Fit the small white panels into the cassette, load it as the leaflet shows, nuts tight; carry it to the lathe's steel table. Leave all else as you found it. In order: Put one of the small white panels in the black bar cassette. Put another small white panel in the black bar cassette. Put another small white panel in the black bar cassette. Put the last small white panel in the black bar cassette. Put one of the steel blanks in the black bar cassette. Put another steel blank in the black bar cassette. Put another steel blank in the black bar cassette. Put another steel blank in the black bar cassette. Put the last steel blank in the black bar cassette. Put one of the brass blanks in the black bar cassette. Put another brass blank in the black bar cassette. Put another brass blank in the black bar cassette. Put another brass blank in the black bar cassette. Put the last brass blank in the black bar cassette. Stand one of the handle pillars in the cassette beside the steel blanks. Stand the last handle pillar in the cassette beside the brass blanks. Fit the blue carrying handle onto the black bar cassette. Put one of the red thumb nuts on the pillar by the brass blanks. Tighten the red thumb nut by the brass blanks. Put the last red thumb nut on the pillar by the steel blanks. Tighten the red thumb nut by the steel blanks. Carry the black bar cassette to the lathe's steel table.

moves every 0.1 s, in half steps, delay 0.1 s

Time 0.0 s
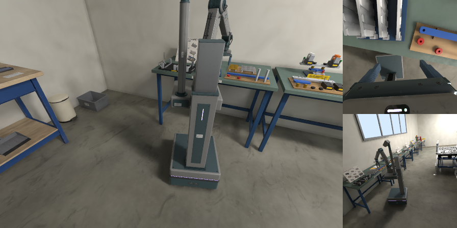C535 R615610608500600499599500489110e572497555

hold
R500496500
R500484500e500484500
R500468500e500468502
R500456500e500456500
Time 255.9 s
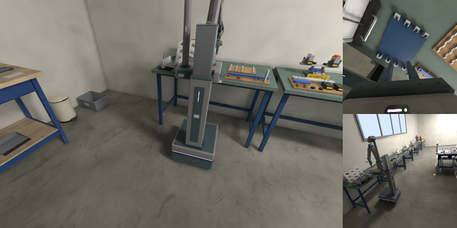C535 R609597648500600499595500531036e583466605

R616500437500522500500
R612502440498522500500
R614502439498522498500
R616502437500522498500
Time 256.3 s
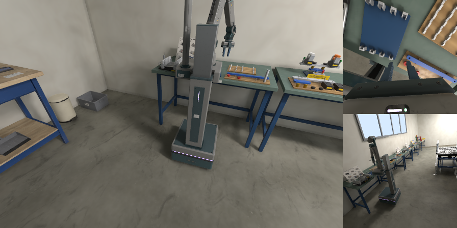C535 R633598634499600499599501515036e591467604

R615500433500522498500e549514506
R611500428500522500500e551516506
R609498424500522500500
R606498420500524498500
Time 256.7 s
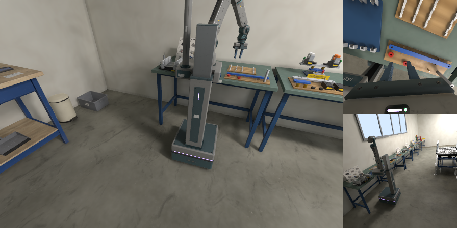C535 R656598620499600499600501499036e602470605

R609498422500524498500
R611496424498522498500
R615496425498522500500
R615496429500522500500
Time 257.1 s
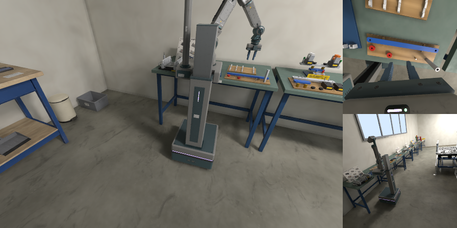C535 R679597603500600499598500483036e615475603

R613498429500522498500
R607498430500522498500
R597502435500522498500
R574520448500516500500
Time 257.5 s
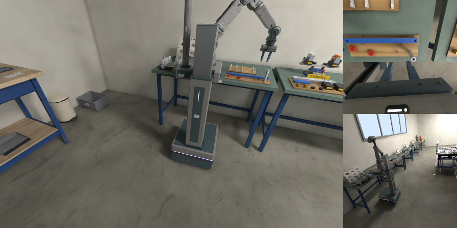C535 R702596588499600499594500467036e631484600

R548538468500510500500
R523548486500506498500
R508546495
R502530500
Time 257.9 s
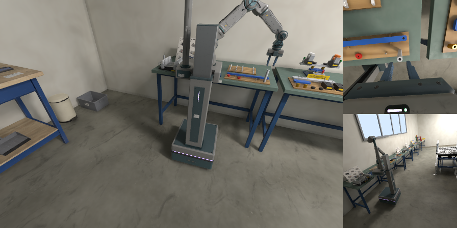C535 R711604582499600499592500460036e641493597

hold
hold
hold
hold
